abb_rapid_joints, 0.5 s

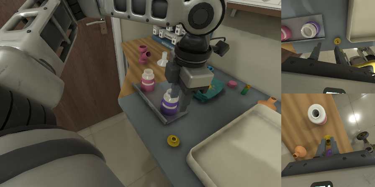R joints 114 77 -122 55 -96 89 -83, 359 -687 82, -14 -22 -97, -86 50 1, 16. L joints 113 45 -99 121 107 -88 38, 352 145 140, 0 0 -100, -61 -79 0, 42. Torso joints 377. Base. Head 42 43. Camera 101 56 395, 54 49 -68, 67 -74 0
T_ROB_R: MoveAbsJ [114.5,76.5,-121.9,54.7,-95.8,89.0,-83.0], vmax, fine, tool0;
T_ROB_R: g_MoveTo 16.2;
T_ROB_L: MoveAbsJ [112.7,44.6,-99.4,121.3,107.1,-87.7,37.6], vmax, fine, tool0;
T_ROB_L: g_MoveTo 42.4;
Set_torso [377.1];
Set_base [0.0,0.0,0.0];
Set_head [42.0,43.0];

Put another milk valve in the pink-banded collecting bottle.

T_ROB_R: g_MoveTo 0.0;
T_ROB_L: MoveAbsJ [105.8,39.1,-100.5,130.1,99.3,-81.8,29.1], vmax, fine, tool0;
Set_base [-0.2,0.0,0.0];
Set_head [41.9,43.0];
